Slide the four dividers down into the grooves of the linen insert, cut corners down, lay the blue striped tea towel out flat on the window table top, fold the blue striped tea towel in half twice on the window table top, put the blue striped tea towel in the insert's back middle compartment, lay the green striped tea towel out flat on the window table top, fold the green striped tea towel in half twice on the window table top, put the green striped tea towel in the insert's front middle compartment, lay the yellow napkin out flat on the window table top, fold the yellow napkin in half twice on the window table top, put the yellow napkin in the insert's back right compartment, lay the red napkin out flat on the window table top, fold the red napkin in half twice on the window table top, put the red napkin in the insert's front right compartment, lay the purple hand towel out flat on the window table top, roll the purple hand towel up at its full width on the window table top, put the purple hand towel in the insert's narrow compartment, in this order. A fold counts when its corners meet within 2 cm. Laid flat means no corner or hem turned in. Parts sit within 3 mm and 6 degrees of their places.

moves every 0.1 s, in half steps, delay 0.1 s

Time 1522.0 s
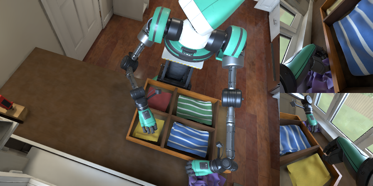C561 R540725321525595480528474408006t515537624i521558625m504557625r488558622l472560609e506723426 L598754273499599488599500488026t515474624i521432625m504433625r488432621l472431609e641692351

Lt500496500i500504500m500505500r500504500l500505500
Lt500496500i500504500m500505500r500504500l500505500
Lt500496500i500504500m500505500r500504500l500505500
Lt499496500i500504500m500505500r500504500l500505500
Lt499496500i500504500m500506500r500504500l500505500
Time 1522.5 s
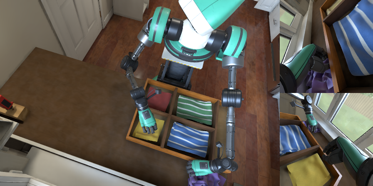C561 R540725321525595480528474408006t515537624i521558625m504557625r488558622l472560609e506723426 L598754273499599488599500488014t516469624i521438625m504441626r488438621l472439609e641692351

Lt500496500i500504500m500506500r500504500l500505500
Lt500495500i500504500m500506500r500504500l500506500
Lt500495500i500504500m500506500r500504500l500506500
Lt500495500i500505500m500506499r500504500l500506500
Lt500494500i500505500m500505499r500505500l500505500
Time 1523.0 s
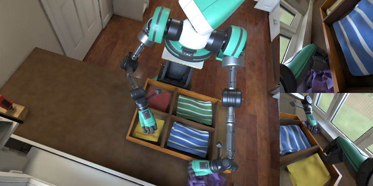C561 R540725321525595480528474408006t515537624i521558625m504557625r488558622l472560609e506723426 L598754273499599488599500488002t515463625i521443625m504449626r488444621l472447610e641692351

Lt500494500i500505500r500505500
Lt500492499i500506499r500505500
Lt500496499i500507499r500505500
Lt500490497i500505498m501504498
Lt502479492i499511496m501508496
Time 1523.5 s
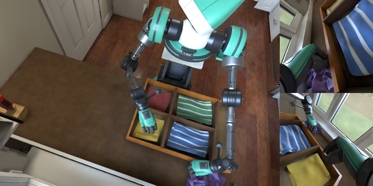C561 R540725321525595480528474408006t515537624i521558625m504557625r488558622l472560609e506723426 L598754273499599488599500488000t515462626i522448626m504450627r488452622l472451609e641692351

Lt503467486i498514493m501510495
Lt504465484i498516493m501511494
hold
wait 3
L496496501
L491494502
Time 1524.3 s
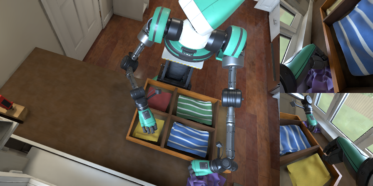C561 R540725321525595480528474408006t515537624i521558625m504557625r488558622l472560609e506723426 L598754273499599488599500488000t514461625i518450625m503452626r488453622l472451609e641692351

L486492504
L484492506
L481490507
L481488507499500502500
L481486507
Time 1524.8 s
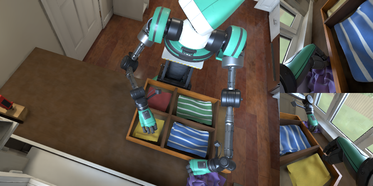C561 R540725321525595480528474408006t515537624i521558625m504557625r488558622l472560609e506723426 L594752274499599488599500488000t514461625i518450625m503452626r488453622l472451609e641694352

L484488506
L485490502
L489494501
hold
L499498502
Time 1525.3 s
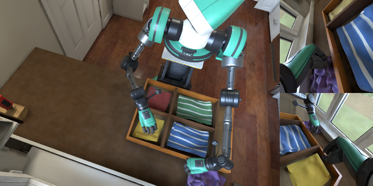C561 R540725321525595480528474408006t515537624i521558625m504557625r488558622l472560609e506723426 L590749275498599488599501488000t514461625i518450625m503452626r488453622l472451609e640695353

hold
hold
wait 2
B500496500
B500489500
B500481500
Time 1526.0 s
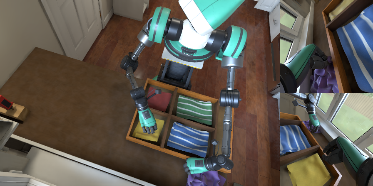C561 R540724321524595480528474408006t515537624i521558625m504557625r488558622l472560609e504723426 L590749275498599488599501488000t514461625i518450625m503452626r488453622l472451609e639695353

B500473500
B500501500
hold
hold
hold
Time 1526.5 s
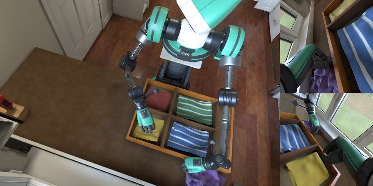C561 R538724321524595480528474408006t515537624i521558625m504557625r488558622l472560609e503723427 L588749276498599488599501489000t514461625i518450625m503452626r488453622l472451609e638695354

hold
hold
hold
hold
hold
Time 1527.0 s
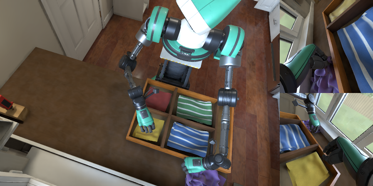C561 R537725322525595480528474408006t515537624i521558625m504557625r488558622l472560609e503723427 L588749276498599488599501488000t514461625i518450625m503452626r488453622l472451609e638695354

hold
hold
hold
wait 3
R494498507500502500500 L498498501500498500500
R488498513499504502500 L493496502501496502500
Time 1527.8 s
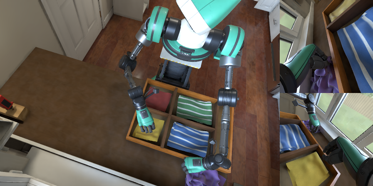C561 R537725322525595480528474408006t515537624i521558625m504557625r488558622l472560609e503723427 L588749276498599488599501489000t514461625i518450625m503452626r488453622l472451609e638695354

R482496520501506502500 L489496503501492504500
R476496524501508502500 L486494504501490504500
R469498529501510502500 L486494504501490504500
R466498532501512504500 L484492504503488505500
R465498536503512505500 L482492505502488507500
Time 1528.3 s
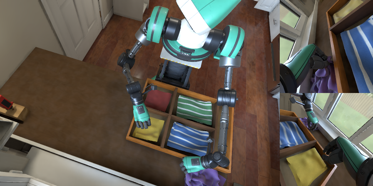C561 R531724327521595479521475406006t515537624i521558625m504557625r488558622l472560609e501723432 L584748276495599489600504496000t514461625i518450625m503452626r488453622l472451609e639698355

R465498536503512505500 L480492505502488507500
R465500536503510505500 L482492503500486506500
R463500535503510505500 L482492503503486505500
R463498535503512505500 L482492503502488507500
R463498535501512504500 L480492505500488506500
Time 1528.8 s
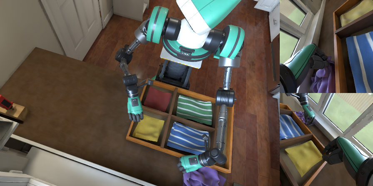C561 R521724337515597479513477404006t515537624i521558625m504557625r488558622l472560609e496723442 L579746277492599490599509508000t514461626i518450625m504452626r488453622l472451609e640703357

R463500535501512504500 L480494505500488506500
R465500536503512503500 L480494505500486506500
R466498532503510503500 L477494506500486506500
R469498529503510505500 L475494507500484506500
R472498525503510505500 L471494508500482508500
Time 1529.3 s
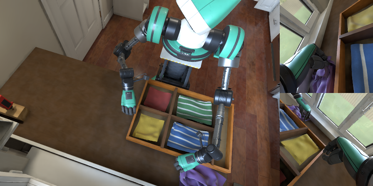C561 R512724345509597479503479402006t515537624i521558625m504557625r488558622l472560609e493722451 L574745279487599489597515520000t515461626i518450625m504452626r488453622l472451609e640707360

R475500522503508503500 L469496508499478510500e506520514
R476500518503508503500 L467496507499478510500i501516493e511518512
R476502518505508504500 L466498509499478510500e507518512
R476502520505508504500 L464498509499478510500e498520516
R476500520503508505500 L465496507499478510500t501466485e501514513
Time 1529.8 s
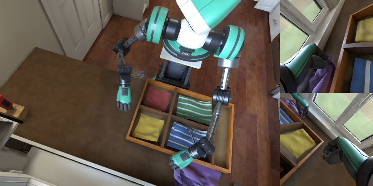C561 R505724351505598482496482402006t515537624i521558625m504557625r488558622l472560609e492721457 L565744280481597486590523538000t518461626i523450625m504454625r488453622l472451609e641712363

R476500520503508505500 L465496507497478510500i496515493e504510509
R476500520503508503500 L467498507497478510500e501512511
R476500518503508503500 L464498509497478510500e497512510
R476502518503508503500 L466498509499478510500e500510506
R481502517503508503500 L471496508498482508500e501506504
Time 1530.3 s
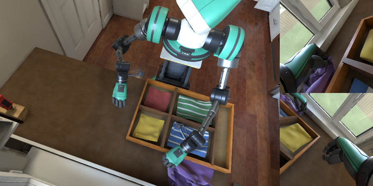C561 R499724356500599484490484402006t515537624i521558625m504557625r488558622l472560609e491720461 L556743282477595480578530554000t517460626i522450626m504455625r488453622l472451609e641715366

R484500514503506503500 L477496506498484508500e499504504
R489500509503504503500 L482496505498488506500e497502503
R491500508 L489500503499492504500
L493500502
hold
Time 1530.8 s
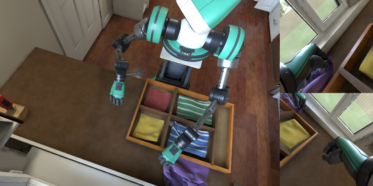C561 R495725359498599486486486402006t515537624i521558625m504557625r488558622l472560609e490719464 L551743283474594477570535562000t518460626i522450626m504455625r488453622l472451609e640716367

hold
hold
hold
hold
L502500501
hold
L502500501
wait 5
B500499500
hold
B500498500
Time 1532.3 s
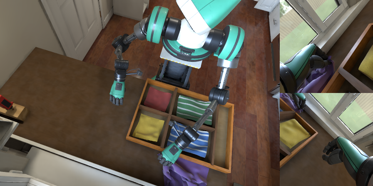C561 R495725359498599486486486402006t515537624i521558625m504557625r488558622l472560609e490719464 L551743283474594477570535562000t518460626i522450626m504455625r488453622l472451609e640716368

B500497500
B500496500
B500496500
B500495500
B500495500
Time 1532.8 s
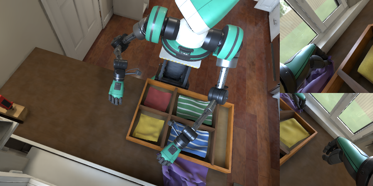C561 R493725359498599486486486402006t515537624i521558625m504557625r488558622l472560609e489719465 L549743284474594476570535562000t518460626i522450626m504455625r488453622l472451609e639716368

B500494500
B500494500
B500493500
B500492500
B500491500
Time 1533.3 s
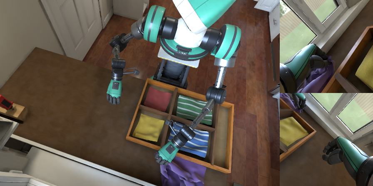C561 R491725360498599486486486402006t515537624i521558625m504557625r488558622l472560609e486719466 L546743285474594476570535562000t518460626i522450626m504455625r488453622l472451609e636716369

B500491500
B500491500
B500490500
B500490500
B500489500
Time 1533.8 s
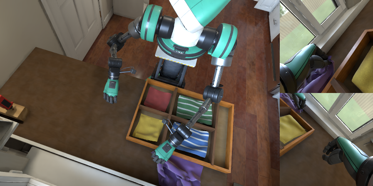C561 R486725362498599486486486402006t515537624i521558625m504557625r488558622l472560609e480719467 L541743286474594477570535562000t518460626i522450626m504455625r488453622l472451609e630716371

B500488500
B499488500
B499488500
B500487500
B500486500
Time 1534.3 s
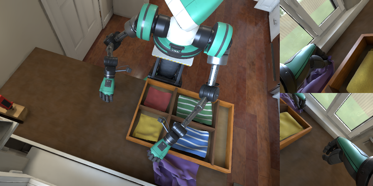C561 R480725364498599486486486402006t515537624i521558625m504557625r488558622l472560609e476719469 L536743288474594477570535562000t518460626i522450626m504455625r488453622l472451609e626716373

B500486500
B500486500
B500485500
B500485500
B500485500
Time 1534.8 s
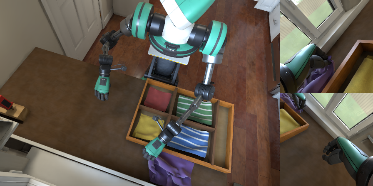C561 R473725366498599486486486402006t515537624i521558625m504557625r488558622l472560609e469719471 L529743290474594477570535562000t518460626i522450626m504455625r488453622l472451609e619716375

B500484500
B500483500
B500484500
B500484500
B500483500
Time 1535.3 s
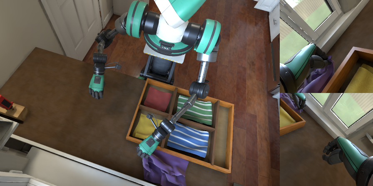C561 R465725369498599486486486402006t515537624i521558625m504557625r488558622l472560609e461719474 L521743293474594476570535562000t518460626i522450626m504455625r488453622l472451609e611716377

B500482500
B499482500
B500482500
B500482500
B500482500
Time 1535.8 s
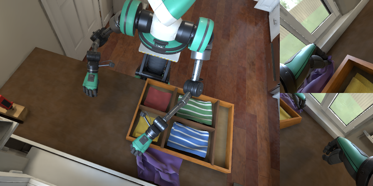C561 R456725372498599486486486402006t515537624i521558625m504557625r488558622l472560609e450719477 L512742296474594476570535562000t518460626i522450626m504455625r488453622l472451609e600716381

B499482501
B500482500
B500482500
B500482500
B500481500
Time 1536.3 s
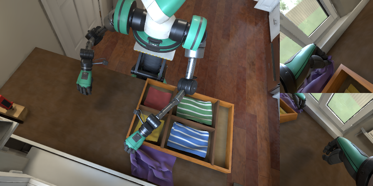C561 R448725375498599486486486402006t515537624i521558625m504557625r488558622l472560609e443719480 L504742299474594476570535562000t518460626i522450626m504455625r488453622l472451609e593716383

B500481500
B500481500
B500482500
B500482500
B499482500
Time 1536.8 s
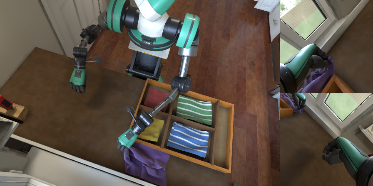C561 R439725378498599486486486402006t515537624i521558625m504557625r488558622l472560609e434719483 L495743302474594476570535562000t518460626i522450626m504455625r488453622l472451609e584716386

B499481500
B500481500
B500482500
B500482500
B500482500
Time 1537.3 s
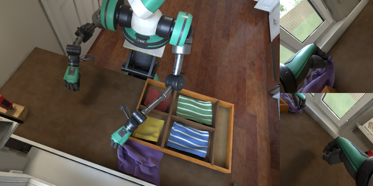C561 R429725381498599486486486402006t515537624i521558625m504557625r488558622l472560609e423719487 L485743305474594476570535562000t518460626i522450626m504455625r488453622l472451609e573716390

B500482500
B500483500
B500483500
B500483500
B500483500
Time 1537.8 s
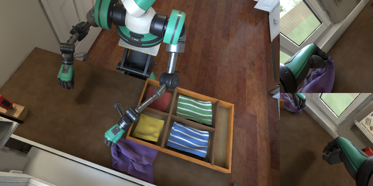C561 R421725384498599486486486402006t515537624i521558625m504557625r488558622l472560609e417719489 L477743308474594476570535562000t518460626i522450626m504455625r488453622l472451609e566716392

B500483500
B500484500
B500484500
B500484500
B499485500
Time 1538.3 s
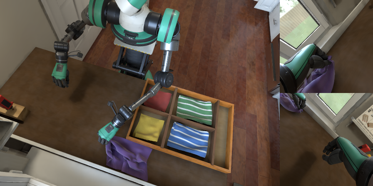C561 R413725386498599486486486402006t515537624i521558625m504557625r488558622l472560609e408719491 L469743310474594476570535562000t518460626i522450626m504455625r488453622l472451609e558716395

B499485500
B500486500
B500486501
B500487500
B500486500
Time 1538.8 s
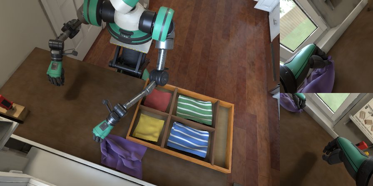C561 R406725389498599486486486402006t515537624i521558625m504557625r488558622l472560609e401719494 L462743313474594476570535562000t518460626i522450626m504455625r488453622l472451609e551716397

B500487500
B500488500
B500489500
B500489500
B500489500
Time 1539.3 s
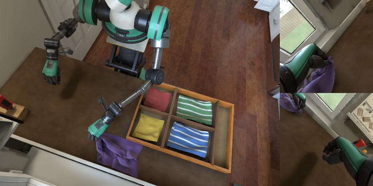C561 R400725391498599486486486402006t515537624i521558625m504557625r488558622l472560609e395719496 L456743315474594476570535562000t518460626i522450626m504455625r488453622l472451609e545716399

B500490500
B500490500
B500491500
B500492500
B500492500
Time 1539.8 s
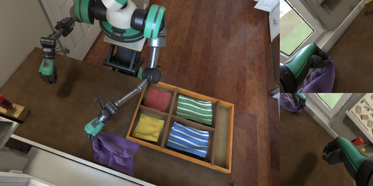C561 R395725392498599486486486402006t515537624i521558625m504557625r488558622l472560609e390719497 L451743316474594476570535562000t518460626i522449626m504455625r488453622l472451609e540716401

B500492500
B500493500
B500494500
B500495500
B500496500
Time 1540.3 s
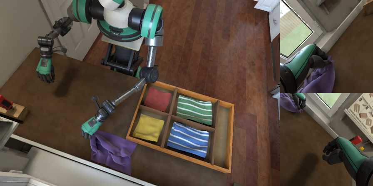C561 R391725393498599486486486402006t515537624i521558625m504557625r488558622l472560609e386719499 L447743318474594476570535562000t518460626i522449626m504455625r488453622l472451609e536716402

B500496500
B500496500
B500497500
B500498500
hold
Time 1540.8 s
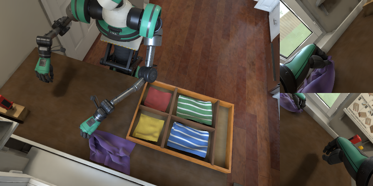C561 R389725394498599486486486402006t515537624i521558625m504557625r488558622l472560609e385719499 L445743318474594476570535562000t518460626i522449626m504454625r488453622l472451609e535716403

B500499500
hold
hold
hold
hold
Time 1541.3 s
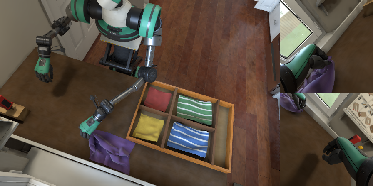C561 R389725394498599486486486402006t515537624i521558625m504557625r488558622l472560609e384719499 L445743318474594476570535562000t518460626i522449626m504454625r488453622l472451609e534716403

R500500500 L495500505
R496500501 L487502511501502498500e500494494
R493502502 L476506518502504499500e501488490
R491502502 L471506521503504497500e494490492
R489502501 L463508527503506497500
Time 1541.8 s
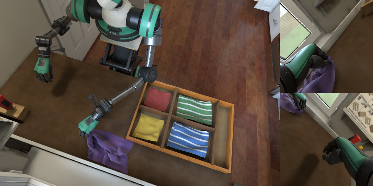C561 R388725394498599486486486402006t515537624i521558625m504557625r488558622l472560609e384719500 L442743320475594477571534561000t518460626i522449626m504454625r488453622l472451609e534715402

R487500502502500501500 L458508530503506497500
R484500504 L458510532503506497500
R486500504 L459510534503506497500
R486502504 L461510537503506497500
R488500505 L462508539503506497500
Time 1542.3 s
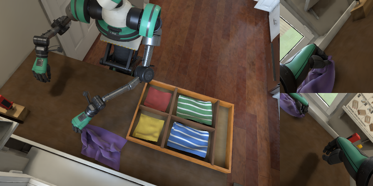C561 R385725395498599487486487402006t515537624i521558625m504557625r488558622l472560609e384718500 L432746328477595481575530558000t517460626i522449626m504454625r488453622l472451609e528715402

R486500504502500499500 L465508542504506495500
R487500502 L468506545504508495500
R487500502 L470506548504508495500
R489502503 L472506548503506497500
R487502502 L472504546503506497500i497517492
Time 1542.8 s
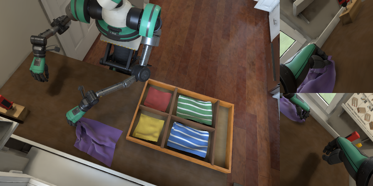C561 R381726396498599488486488402006t515537624i521558625m504557625r488558622l472560609e383717501 L423748339480597485580525554000t517460626i522449626m504454625r488453622l472451609e523716405

R487500502 L472502546504506495500
R487500502502502501500 L472502546504506495500
R489502503 L474502547504506495500
R489502503 L478502550503506497500
R487502502 L481502551503506497500
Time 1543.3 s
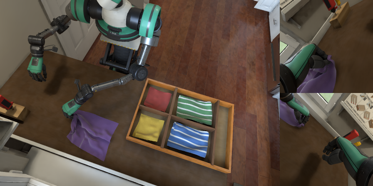C561 R378726396498599489486489402006t515537624i521558625m504557625r488558622l472560609e383717502 L416749351483598489584520551000t517458625i522447626m504454625r488453622l472451609e520717407

R487502502 L490502551503504497500
R487502501502500501500 L494500552501504496500
R489500501 L499502554501504496500
R489500503 L504502553
R486502504 L506500554502502499500
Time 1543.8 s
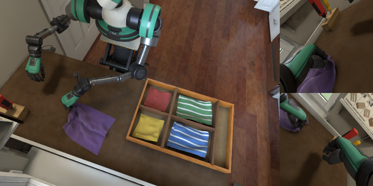C561 R375727397498599490486490402006t515537624i521558625m504557625r488558622l472560609e382716502 L414750365486599491586517548000t517458625i522447626m504454625r488453622l472451609e520720411

R487502502502500499500 L507500556502502499500
R487502502 L506502554501502496500
R489502503 L504502553
R488502505 L505502555501502498500
R488500505 L507500556502502499500e511510512
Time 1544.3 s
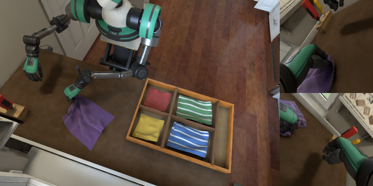C561 R372728398499600491486491401006t515537624i521558625m504557625r488558622l472560609e382716502 L415750379487599492587515546000t517458625i522447626m504454625r488453622l472451609e523725416

R489500503502500501500 L506502554503502497500
R489502501 L506502552501502496500
R487504502 L506502554501502496500
R487504502 L506498552
R489502503 L505500547502502499500
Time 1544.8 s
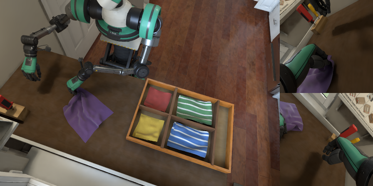C561 R368728398498600492486492401006t515537624i521558625m504557625r488558622l472560609e381715503 L417751393489599493588513545000t517458625i522447626m504454625r488453622l472451609e525728420

R491500502502500501500 L506502539
R495500503 L504502528
R498500501 L505500520501502498500
L503500511
hold
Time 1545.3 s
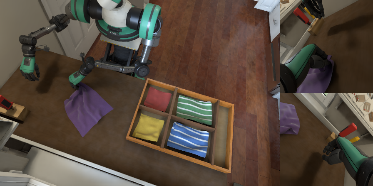C561 R366729399498600493486492401006t515537624i521558625m504557625r488558622l472560609e381715503 L418751402490599495589511544000t517458625i522447626m504454625r488453622l472451609e526730423

hold
hold
hold
L503500505500498500500
L507500512
L510502522501496498500
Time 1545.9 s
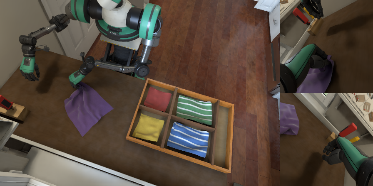C561 R366729399498600493486492401006t515537624i521558625m504557625r488558622l472560609e381715503 L418751403490599495589511544000t517458625i522447626m504454625r488453622l472451609e526730423

L514504525503496497500
L515504527503494497500
L517504528
L517504528501496498500
L515502527501494496500
